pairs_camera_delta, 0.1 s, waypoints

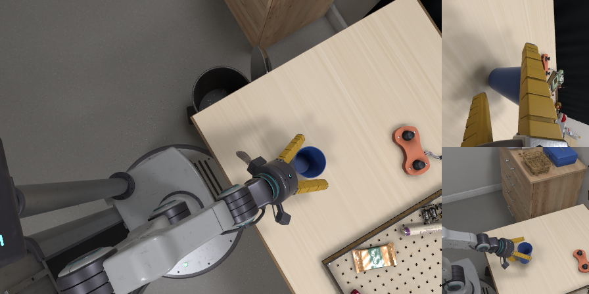R 199 42 738, 69 -28 67, 58 -34 -74, 100. Camera 1554, 0 -8 -100

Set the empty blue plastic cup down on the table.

position x=-12 y=+4 z=-21 rotation rx=+0.4 ry=+0.8 rz=+0.0
